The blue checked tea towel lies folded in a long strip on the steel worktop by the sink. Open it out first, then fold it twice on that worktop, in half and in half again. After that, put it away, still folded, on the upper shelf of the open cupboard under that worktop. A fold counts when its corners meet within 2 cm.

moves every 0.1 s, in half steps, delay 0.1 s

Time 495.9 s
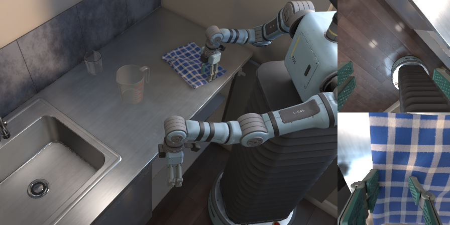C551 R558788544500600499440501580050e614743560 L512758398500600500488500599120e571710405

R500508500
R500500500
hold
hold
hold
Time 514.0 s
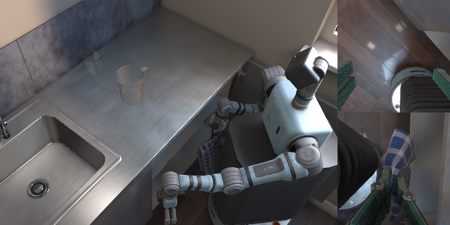C551 R574874510487598485422499562008e636839530 L512841398500600500488500599120e571793405

hold
hold
hold
hold
hold
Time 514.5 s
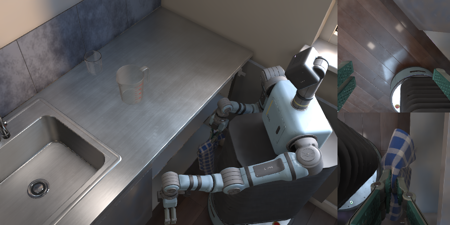C551 R574874510487598485422499562008e636839530 L512841398500600500488500599120e571793405

hold
hold
R476496518511500509500
R453492538522502518500
R441490546528502521500
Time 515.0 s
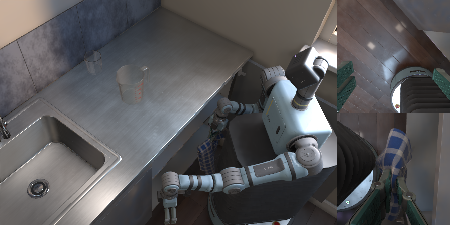C551 R571873512483598490422493562008e636839530 L512841398500600500488500599120e571793405

R442490548528502521500
R440492548528502523500
R439494546528502523500
R439496545526504521500
R437498547525506519500
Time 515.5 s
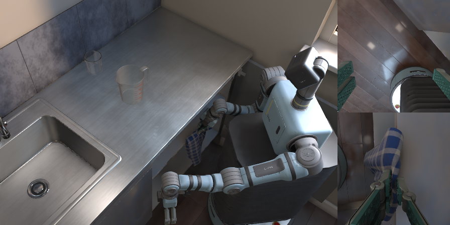C551 R555872524466593512427466558008e630840528 L512841398500600500488500599120e571793405

R437502547524504516500
R439506545521502512500
R437510545518502511500
R437512547515502508500
R438512549511502503500
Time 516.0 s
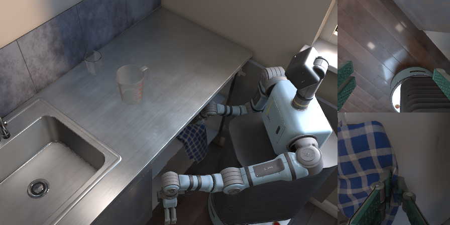C551 R538874536458586529432449553008e622839529 L512841398500600500488500599120e571793405

R437510547507502502500
R437508547504502501500
R438508549502502499500
R438508549
R436510550498500501500
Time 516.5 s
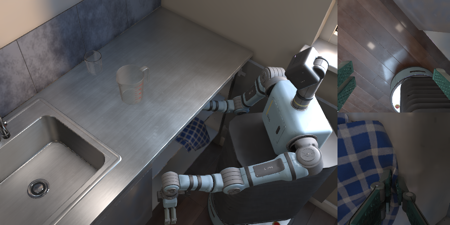C551 R522877549459585534433447552008e607836535 L512841398500600500488500599120e571793405

R438510549
R442508548499500504500
R447506544500500506500
R455504537500500506500
R463502529500498506500
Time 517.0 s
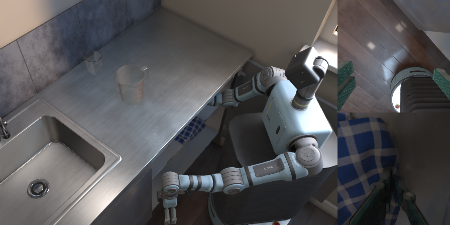C551 R507881561458585533434447553008e592828539 L512841398500600500488500599120e571793405

R473500521500498506500
R485500513
hold
hold
hold
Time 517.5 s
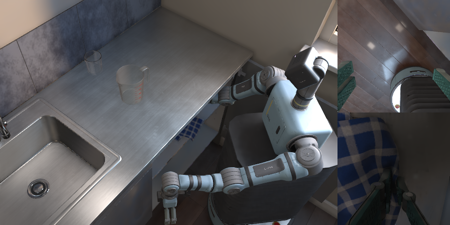C551 R502881565456584532435445552008e587824540 L512841398500600500488500599120e571793405

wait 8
R497494503501502497514
R492490507503502497530
R486488509507500502500
R485488511509500508533
R483488514511500513500
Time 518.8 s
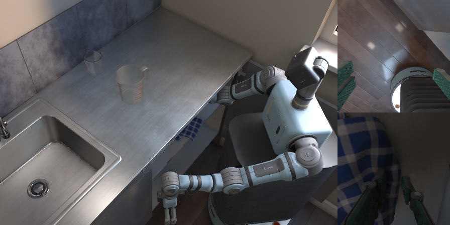C551 R500879566456583535435444551035e585823540 L512841398500600500488500599120e571793405

R480486517511500515508
R480482517511500515500
R481476514511500515500
R488470510511500513500
R498466501509500510500
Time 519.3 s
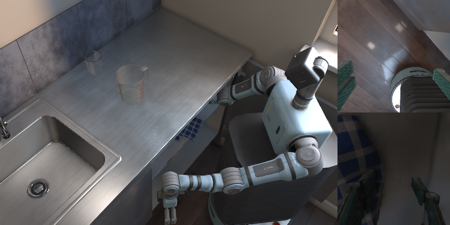C551 R495875570447573542442432546060e585824540 L512841398500600500488500599120e571793405

R513464489506500506500
R527464479504500505500
R538472473
R539484471
R525494480
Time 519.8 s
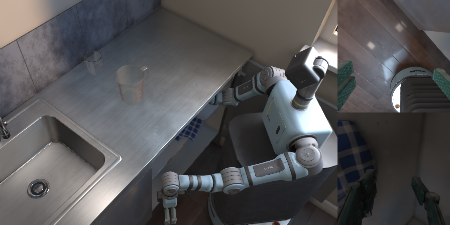C551 R500866567442568545447427542060e593828540 L512841398500600500488500599120e571793405

R508500493
hold
hold
R511496496511492496540
R522492491522482495500
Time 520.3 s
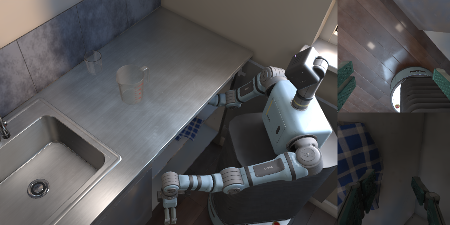C551 R503865564442568545447427542060e596830540 L512841398500600500488500599120e571793405

R528492489527478493500
R531494490527478492500
R532494490528478489500
R532494490529478491500
R534492489529480491500
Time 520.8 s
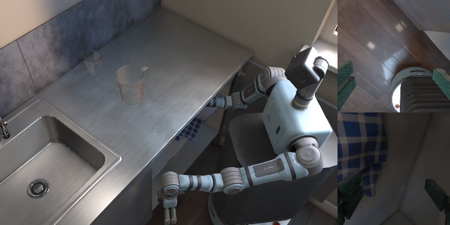C551 R510864562438562549436425515100e605834539 L512841398500600500488500599120e571793405

R538492488529480491500
R542492487526480490500
R548490485528480489500
R564488482528482489500
R577488478526484490500
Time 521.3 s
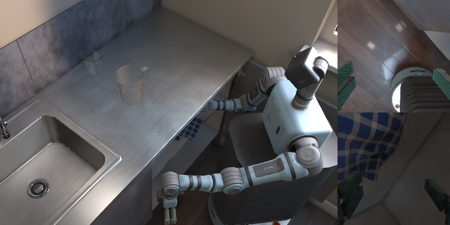C551 R521861558434555551430431484100e617837538 L512841398500600500488500599120e571793405

R587488477520488491500
R595486474513494494500
R599488475505498494500
R592490479501502496500
R559494488
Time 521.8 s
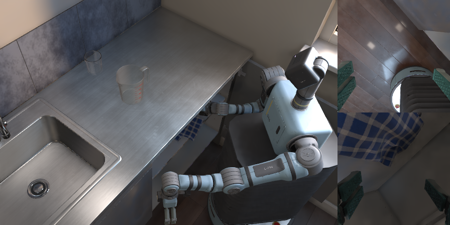C551 R544857552433553552427440467100e640837534 L512841398500600500488500599120e571793405

hold
R502502499
hold
R500500500499500503460 L501500504
R496500493488504510460 L500506515504508501500
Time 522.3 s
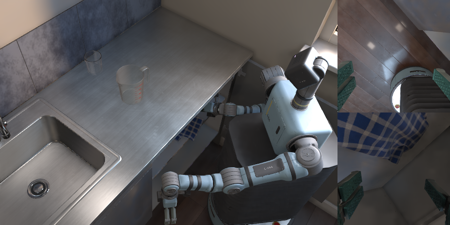C551 R551857550434553553426440468100e647836531 L512841398500600500488500599120e571793405

R489500485477506520460 L500516525509516501500
R483500480472508526461 L500522534511520501500
R485502480472508526500 L501522537511522501500
R487502479470506524500 L500522540513522502500
R487500479469506522500 L501524542514522504500
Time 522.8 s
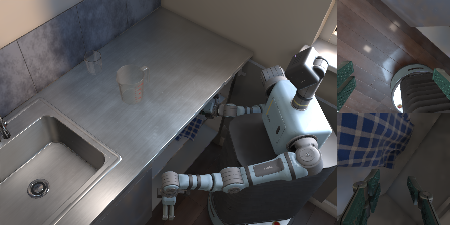C551 R548857546428550547437424484047e648836530 L512845405500600507502493600120e571795407

R487500479469506522500 L504524545514522504500
R487502479467506523500 L504526547516524503500
R489502478467506521500 L504524547516524503500
R491502478466506519500 L505524549516524505500
R491502478466504519500 L506524553519524507500
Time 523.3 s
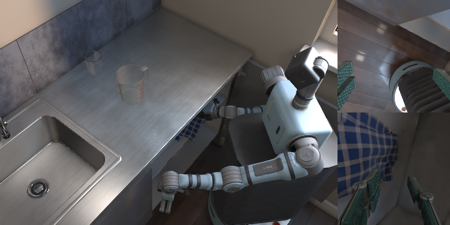C551 R545857541421547538453412511047e649836529 L513852416500598520524481595120e572798409

R491502478466504519500 L506522553519524507500
R493504477467504517500 L508522552519524507500
R493504477466504517500 L509522554519524509500
R493504479465504515500 L511518553519522509500
R495506478465504515500 L511518555519522509500
